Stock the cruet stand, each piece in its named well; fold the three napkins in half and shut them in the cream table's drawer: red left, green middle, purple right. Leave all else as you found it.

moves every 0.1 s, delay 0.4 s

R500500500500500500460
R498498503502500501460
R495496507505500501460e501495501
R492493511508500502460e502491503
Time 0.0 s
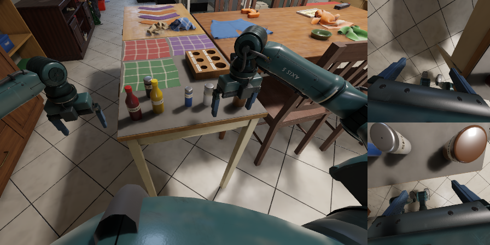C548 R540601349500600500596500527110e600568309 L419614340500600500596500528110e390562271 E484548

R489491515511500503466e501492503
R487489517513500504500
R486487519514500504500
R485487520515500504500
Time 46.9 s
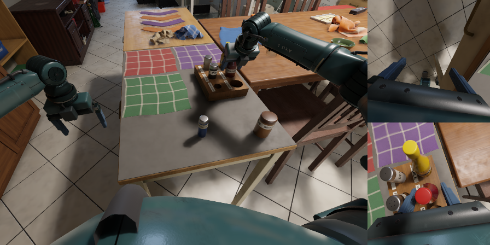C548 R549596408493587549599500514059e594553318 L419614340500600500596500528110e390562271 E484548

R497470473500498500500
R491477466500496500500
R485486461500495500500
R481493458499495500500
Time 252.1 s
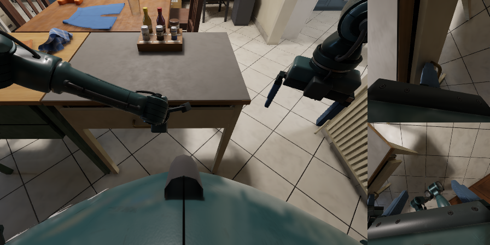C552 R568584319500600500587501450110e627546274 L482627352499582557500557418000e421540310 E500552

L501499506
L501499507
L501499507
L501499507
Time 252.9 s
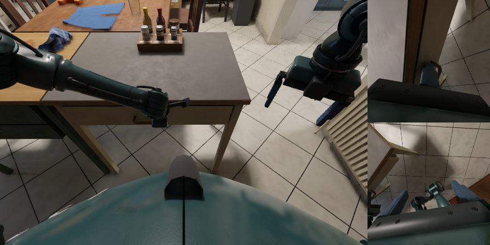C552 R568584319500600500587501450110e627546274 L482627357499582557500557418000e422540310 E500552

L500500500501500500500
L501500500
hold
hold
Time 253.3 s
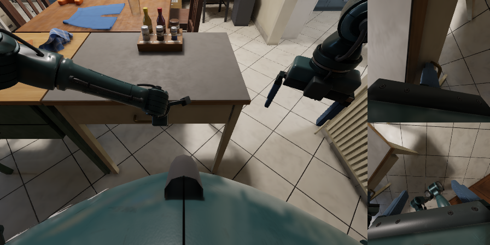C552 R568584319500600501587501450110e627546274 L482628358499583556500556417000e422541311 E500552

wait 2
L501491487500501499500
L501481474498501499500
L499478467497501499500
L499481469497501500500
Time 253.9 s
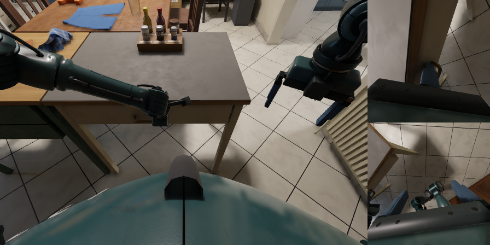C552 R568584319500600500587501450110e627546274 L482627358499582557501557418000e422541310 E500552

L499488481e497489498
L500496493499500500500
hold
hold
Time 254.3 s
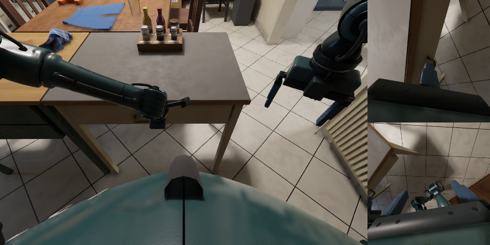C552 R568584319500600500587501450110e627546274 L482621349501583555500555417000e418537309 E500552

L496497497497499499540
L491494493493497499540
L486490489489495499540
L484488487487494499540
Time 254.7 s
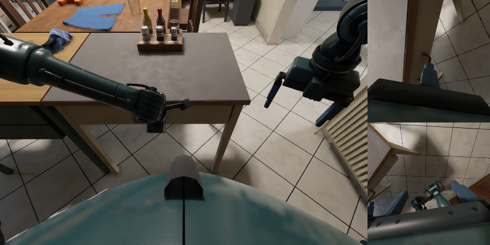C552 R568584319500600500587501450110e627546274 L482618344501584554500554416000e417534308 E500552

L482486485486494498540
L481485483485493498540
L481485483484493498540
L480485483484493498540
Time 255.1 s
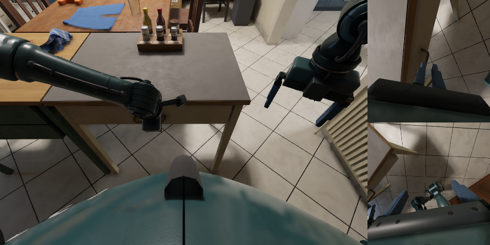C552 R568584319500600500587501450110e627546274 L478616341500589545504545411021e413531306 E500552

L478483484485492498540
L475481483485492499540
L470478485489491499536e476491478
L465476487493489499500e472491472
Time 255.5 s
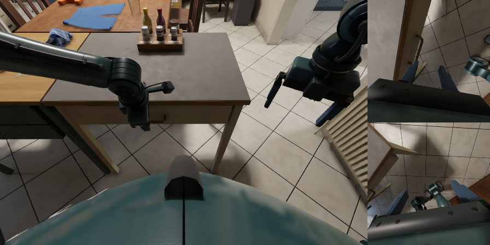C552 R568584319500600500587501450110e627546274 L470609333500597524515524404057e404527301 E500552

L461474487496489500500e470494467
L461475489499489500500e471498465
L464478491500490500500e475500467
L468481492499491501500
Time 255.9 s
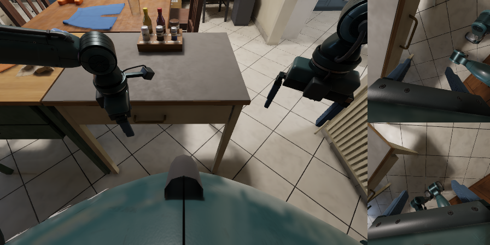C552 R568584319500600500587501450110e627546274 L459601326501600504527504404093e394524293 E500552

L475485494499493501500
L482489496500495500500
L491494498
hold
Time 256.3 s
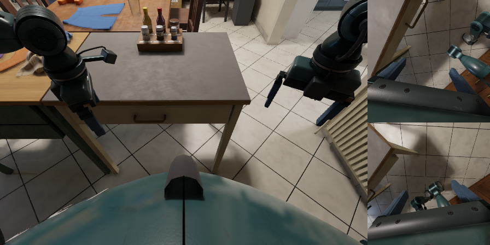C552 R568584319500600501587501450110e627546274 L443590321502600501543501410110e381522278 E500552

L500500500
hold
hold
hold
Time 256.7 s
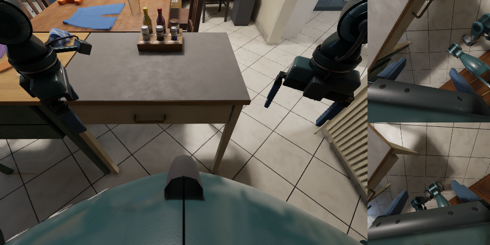C552 R568584319500600500587501450110e627546274 L435585319502600501549500413110e377524270 E500552

hold
hold
hold
hold
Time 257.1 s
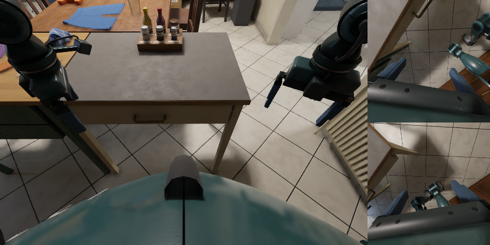C552 R568584319500600500587501450110e627546274 L434585319501600501549500413110e377524270 E500552

hold
hold
hold
hold
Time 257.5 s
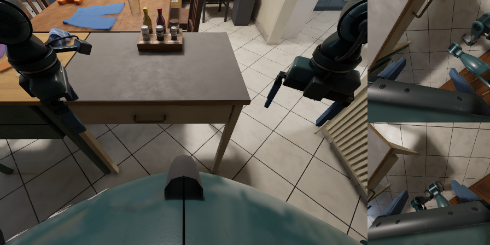C552 R568584319500600500587501450110e627546274 L434585319501600501549500413110e377524270 E500552

done
